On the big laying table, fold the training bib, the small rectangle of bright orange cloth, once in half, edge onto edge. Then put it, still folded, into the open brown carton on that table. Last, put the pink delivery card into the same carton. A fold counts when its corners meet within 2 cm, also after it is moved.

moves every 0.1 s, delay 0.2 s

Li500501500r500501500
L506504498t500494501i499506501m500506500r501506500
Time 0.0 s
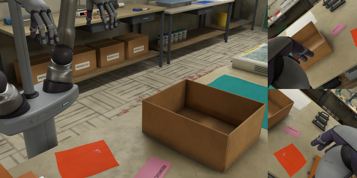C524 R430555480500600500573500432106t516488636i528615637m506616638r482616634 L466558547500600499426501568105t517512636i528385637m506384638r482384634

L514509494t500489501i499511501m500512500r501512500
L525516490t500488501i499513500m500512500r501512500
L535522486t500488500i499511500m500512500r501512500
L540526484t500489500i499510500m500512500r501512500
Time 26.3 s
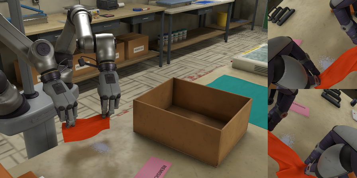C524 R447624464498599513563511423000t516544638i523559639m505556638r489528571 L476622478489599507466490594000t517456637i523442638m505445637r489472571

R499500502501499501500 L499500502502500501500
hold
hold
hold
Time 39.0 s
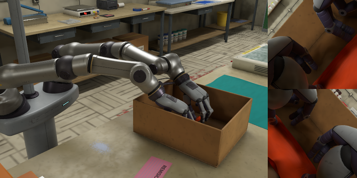C524 R543641477509599492596489475034t517526636i525577638m506577638r489531588 L566639498526596489442524578034t517474636i525424638m505423637r489469588

hold
R500500499500500499500 L500499499
R501498498499500498500 L501498499499500499500
R502496498498501498500 L501497498498500498500
R502496498498500498500 L502495498498500498500
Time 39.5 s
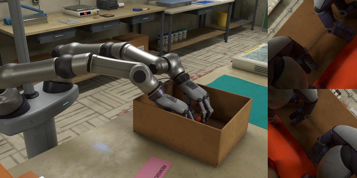C524 R543641476511599491596487475034t517526636i525577638m506577638r489531588 L567639498526596488442525578034t517474636i525424638m505423637r489469588

R503494497497500498500 L502494497497500498500
R503493497497500498500 L502494497497500497500
R503493499498500497500 L503493499498500497500
R501495498498500498500 L502495498498500498500
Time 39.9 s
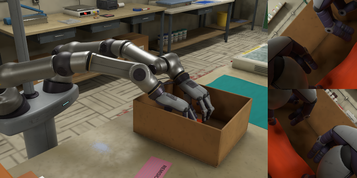C524 R544638476514598488595483475034t517526636i525576638m505577638r489531588 L568636497530594485443530577034t517474636i525424638m506423637r489469588

L501498499
hold
hold
hold
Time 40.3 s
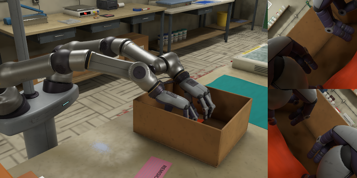C524 R545637475516598486595481476034t517526636i525576638m506577638r489531588 L568635496531593483444533576034t517474636i525424638m506423637r489469588

R498489501502500499500t500494500i501507500m500506500 L498490502499500501500
R496476503504500497500t500488500i501512500m500512500 L496479505499500502500
R493467504505501496500t500484500i502516500m500516500 L494470507498500503500
R492463504505501496500t500482500i502517500m500517500 L493468509498500504500
R489457504504502497500t500482500i502517500m500518500 L492463512499500504500
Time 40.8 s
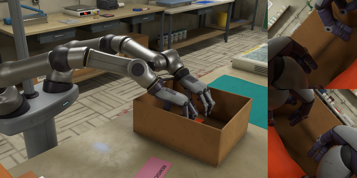C524 R544630476518598490595480475051t517518636i526585638m506585638r489531588 L567629498530594482443533576034t517474636i525424638m506423637r489469588

R485455503502504499500t500486501i501515500m500518500 L490462515500501504500
R481454499500505499500t500486500i501512500m500517500 L487459518500501503500
R478458491499505499500t500489499 L486460521501501503500
R474472476500506500500 L485463525501502504500
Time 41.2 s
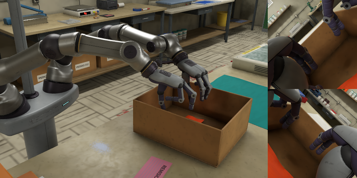C524 R538611477522597493592477469094t516497637i528606638m505608638r489531588 L563613503524595480442531576034t517474636i525424638m506423637r489469588

R473486463501506501500i500504499 L485467530502502504500
R473495456500505501500i500504499 L484471535504502505500
R473500454500505500500 L483474538506502507500
R474505454500505500500 L484478540507502507500
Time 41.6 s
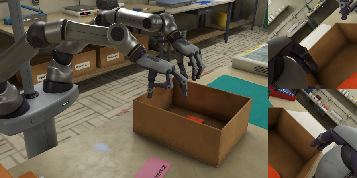C524 R527600465521597491589477462106t516488636i528613638m505616638r489531588 L556597515519596482442526578034t517474636i525424638m506423637r489469588

R476510454501505501500 L484481541507502507500
R481521459501504503500 L485484539507502506500
R487532465502504505500 L487486534506502505500
R494542473503503506500 L490489526504502505500
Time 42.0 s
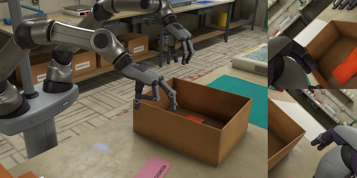C524 R517603445520598491587478455106t516488636i528615637m506616638r489531588 L548588533509599490443513581034t517474636i525424638m505423637r489469588

R500548482503501506500 L494493517503501504500
R503550487503501506500 L497497509
R504545490503501506500 L499499503
R504535493502501504500
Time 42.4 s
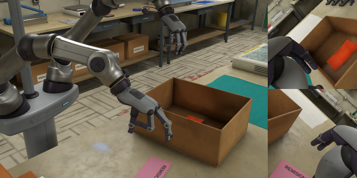C524 R514623434511599495587488451106t516488636i528615637m505616638r489531588 L543583543503600495444505583034t517474636i525424638m506423637r489469588

R503524495502501503500
R501510497
hold
hold
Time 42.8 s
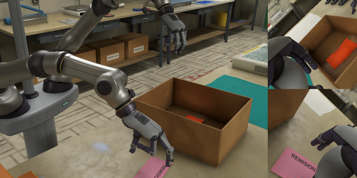C524 R515636431504600498586495450106t516488636i528615637m506616638r489531588 L543583544503600496444505583034t517474636i525424638m505423637r489469588

hold
R501504500t500502501i499495501m500497500
R501509500500499501500t500504501m500495500
R501512500t500504501
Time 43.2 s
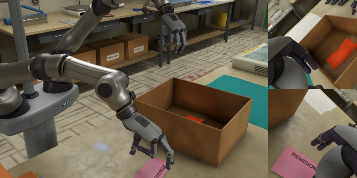C524 R515637431504600498586495450106t516488636i528615637m505616638r489531588 L543583544503600496444505583034t517474636i525424638m505423637r489469588

R501511500500500501500t500504501m500499500
R501511499500500501500t500510502i500495501m500497500r500499497
R502510499t501500500i500501500m500500499r500500501
R501506500t500504501i500497501m500496500r500500499
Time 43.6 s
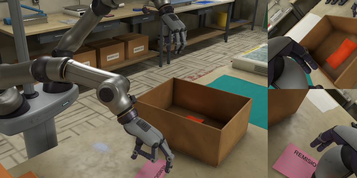C524 R516642431503600498587497450102t516493637i528610638m506612638r489531588 L543583544503600496444505583034t517474636i525424638m506423637r489469588

Rt500509502i500494501m500493501r500499495
Rt500496499i500502499m500500501r500500501
Rt500494498i500504499m500503500
Rr500501504
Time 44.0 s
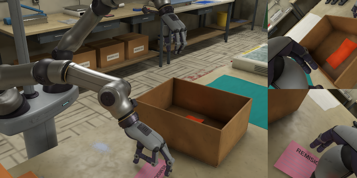C524 R516644431503600498587497450088t516501639i527605639m505606638r489530584 L543583544503600496444505583034t517474636i525424638m505423637r489469588

R500502500
R500505500
R500506499
R500506499
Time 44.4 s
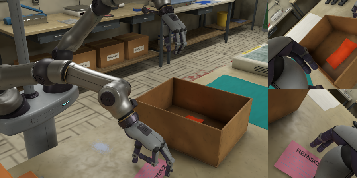C524 R516644431503600498587497450101t517493637i528610638m506610638r489531588 L543583544503600496444505583034t517474636i525424638m505423637r489469588

R500506500
R500500500
hold
hold
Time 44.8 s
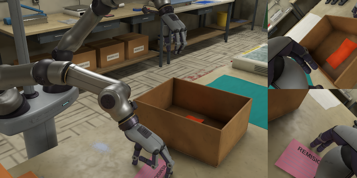C524 R516646431503600498587497450101t516493637i528610638m505610638r489531588 L543583544503600496444505583034t517474636i525424638m505423637r489469588

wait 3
Rt500501501
Rt500506501i500496500m500496500
Rt500505500
Rt500503500i500496500m500496500
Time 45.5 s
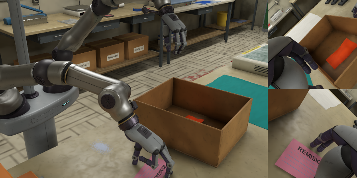C524 R516646431503600498587497450101t516493637i528610638m506610638r489531588 L543583544503600496444505583034t517474636i525424638m505423637r489469588

Rt500503500i500496500m500496500
Rt500504500i500496500m500496500
Ri500496500m500496500
R500501500500500500500t500505500i500497500m500495500
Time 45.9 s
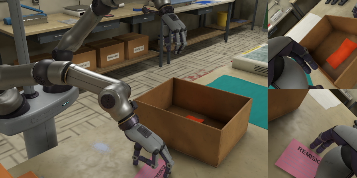C524 R516646431502600498587497450092t516496637i527604638m505605638r489531588 L543583544503600496444505583034t517474636i525424638m505423637r489469588

Rt500505500i500497500m500495500
Rt500506500i500496500m500495500
Rt500506500m500495500
Rt500506501i500497500m500495500
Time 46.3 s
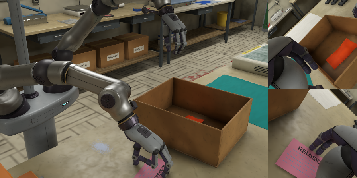C524 R516646431502600498587497450083t516500637i527600638m506599638r489531588 L543583544503600496444505583034t517474636i525424638m506423637r489469588

Rt500506501i500496500m500495500
Rt500506500m500495500
Rt500504500i500497500m500495500
Rt500504500i500496500m500495500
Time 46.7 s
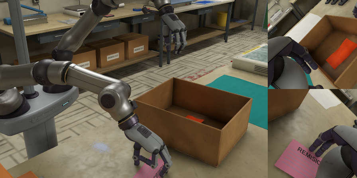C524 R516646431502600498587497450075t516503637i527596638m505593638r489531588 L543583544503600496444505583034t517474636i525424638m506423637r489469588

R501501499t501505500i500496500m500495500
Ri500496500m500494500
Rt500505500i500496500m500494500
Rt500505500i500495500m500498500
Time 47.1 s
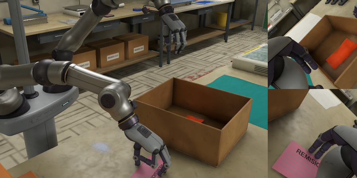C524 R516645431502600498587497450066t516507637i526591638m506587638r489531588 L543583544503600496444505583034t517474636i525424638m506423637r489469588

Rt500506500i500495499m500500499
Rt500506500i499495499
Rt500506500i500495500
Rt500506500
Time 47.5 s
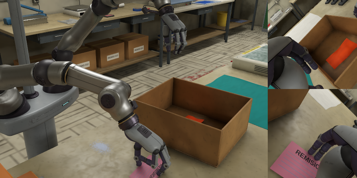C524 R516645431502600498587497450057t516511637i526585637m506584638r489531588 L543583544503600496444505583034t517474636i525424638m505423637r489469588

Rt500506500i500501500
Rt500503500i500499500m500499500
Rt501507500i500497500m500497500r500499497
Rt501511499i500494499m500495499r500498495
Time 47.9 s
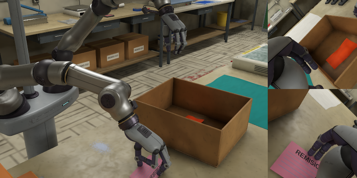C524 R516645431502600498587497450055t516513637i525584638m506585638r489531588 L543583544503600496444505583034t517474636i525424638m505423637r489469588

Rt501512499
Rm500495499r500499495
Rr500499495
Rr500499495
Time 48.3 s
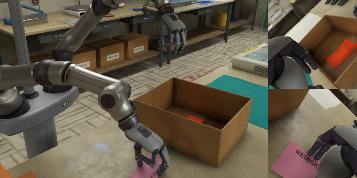C524 R516645431502600498587497450054t516513637i525584638m505584638r489529583 L543583544503600496444505583034t517474636i525424638m505423637r489469588

Rr500499495
R500500500r500499495
R499494500r500499495
R499486501499500498500r500500495
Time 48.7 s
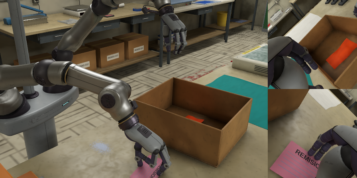C524 R516645431502600498587497450054t516513637i525584638m506584638r489528576 L543583544503600496444505583034t517474636i525424638m506423637r489469588

R498478502
R497474502499499498500
R497470503499499498500
R496464505499500497500
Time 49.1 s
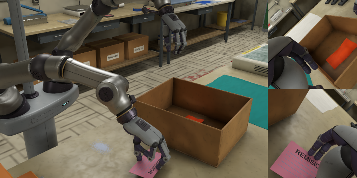C524 R515637432505600497587495451054t516513637i525584638m506585638r489527572 L543583544503600496444505583034t517474636i525424638m505423637r489469588

R495458506499500497500
R494453506498500497500
R496453509498499497500
R497452512498499496500
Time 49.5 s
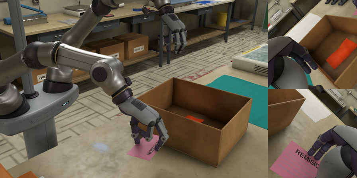C524 R513619434509599495587489451054t516513637i525584638m506585638r489528572 L543584544503600496444505583034t517474636i525424638m505423637r489469588

R502459520499500497500
R509468531499502498500
R517480539499502499500
R521491543499502499500
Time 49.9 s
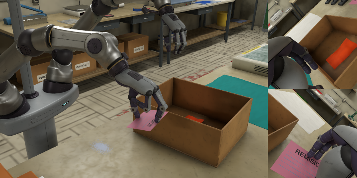C524 R515600445514599492586484451050t517516637i525578637m505587638r489528572 L543583544503600496444505583034t517474636i525424638m506423637r489469588

R523499544499503499500
R523500544
R524500544500502499500
R524500545500502499500
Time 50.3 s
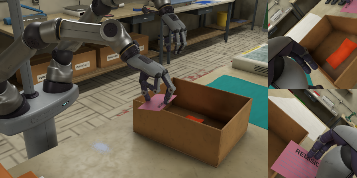C524 R525599465515598491584482448050t517516637i525578637m506587638r489528572 L543583544503600496444505583034t517474636i525424638m506423637r489469588

R522503544499503499500
R523506544499503499500
R522515538500502500500
R518526528502502502500
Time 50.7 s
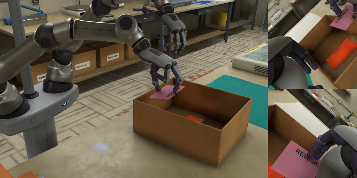C524 R534600482516598489581481445050t517516637i525578637m506587638r489528572 L543583544503600496444505583034t517474636i525424638m506423637r489469588

R513535518503501504500
R509540509504501504500
R506540502504501504500
R505539499503501504500
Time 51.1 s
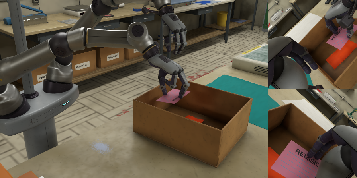C524 R539614491511599493581487443050t517516637i525578637m506587638r489528572 L543583544503600496444505583034t517474636i525424638m505423637r489469588

R503532499502500503500
R502524499502500502500
R502519499501500502500
R502519500
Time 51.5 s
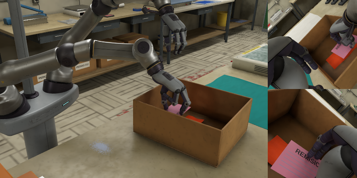C524 R540628491506600496581493442050t517516637i525578637m506587638r489528572 L543583544503600496444505583034t517474636i525424638m506423637r489469588

R501517499500500501500
R501516498501500501500
R502517500
R502516500
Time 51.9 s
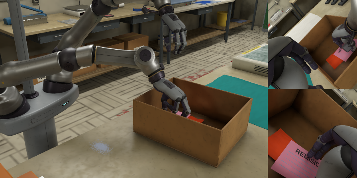C524 R541636490504600497581495442050t517516637i525578637m506587638r489528572 L543583544503600496444505583034t517474636i525424638m505423637r489469588

R501512499
hold
hold
hold
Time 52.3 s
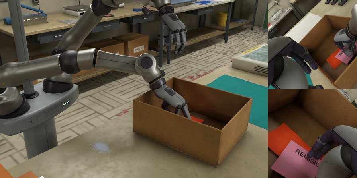C524 R541641490504600497581496442050t517516637i525578637m505587638r489528572 L543583544503600496444505583034t517474636i525424638m505423637r489469588

Rr500500499
R500500500501500501500t500506500i500502501m500495499r500500501
Rt500498500i501510501m500502499r500501508
R500500501500500500500t500490500i502518501m500510499r500501510
R500499500t500488500i502517500m500512499r500502510
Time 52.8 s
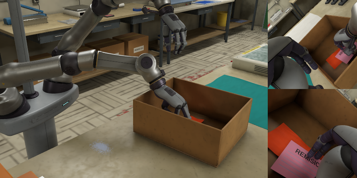C524 R541641490503600498581497442052t517516637i525581638m506587638r489528574 L543584544503600496444505583034t517474636i525424638m506423637r489469588

Rt500490500i501511500r500503510
Rm500504500
hold
hold
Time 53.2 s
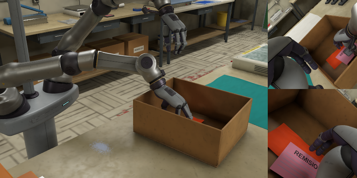C524 R541641490503600498581496442078t517504637i527599638m506599637r489531587 L543583544503600496444505583034t517474636i525424638m506423637r489469588

hold
R499490501499500499500t500497500i500503500m500503500 Lt500504500i500496500m500496500
R498479501t500491500i501509500m500509500 Lt500509500i501490500m500491500
R497470501499500498500t500490500i501510500m500510500 Lt500514500i501485500m500486500
R497467501498500498500 Lt500517500i502483500m500484500
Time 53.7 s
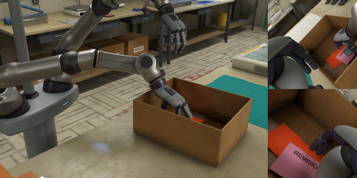C524 R541638490504600497581495442082t517502637i527601638m506601638r489531588 L543583544503600496444505583038t517476636i525421638m506421637r489469588

R496461500497499497500t500497500 Lt500518500i502483500m500483500
R495459500497498496500i500501500 Lt500517501i502483500m500483501
R493453499497497495500 Lt501513500i501487500m500482500
R492453499497497496500 Lt500513499i501491500m500486500
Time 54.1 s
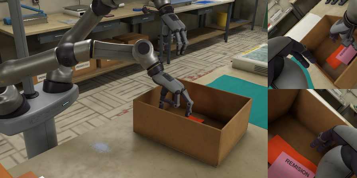C524 R540623490508599494581490443100t517493637i528610638m505610638r489531588 L543583544503600496444505583079t516496637i527400638m506401638r489469588

R486454496497497496500
R479458492498497497500 Li501495499m500497500
R470464488500496499500
R465472486502494503500
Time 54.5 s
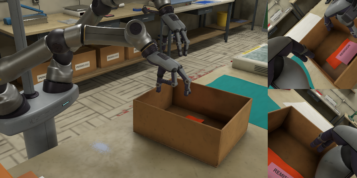C524 R535602489515598490583482447101t517493637i528610638m505610638r489531588 L543583544503600496444505583105t516512636i528388638m505384638r489469588

R461477483502494504500
R459481483502494504500
R458483484502494504500
R458484483502495505500
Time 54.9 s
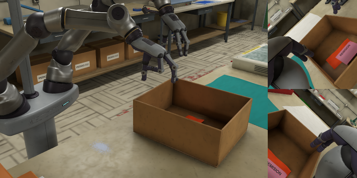C524 R519590482513599493587485454101t517493637i528610638m506610638r489531588 L543583544503600496444505583105t516512636i528385637m506384638r489469588

R461485484502495504500
R467487487502496503500
R475490490502497503500
R484494494
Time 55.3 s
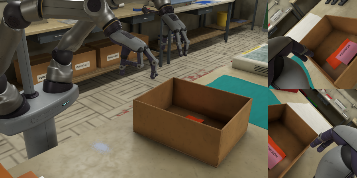C524 R502583475508600496592491461101t517493637i528610638m506610638r489531588 L543583544503600496444505583105t516512636i528385637m506384638r489469588

R493497497500499501500
R498499499
hold
hold
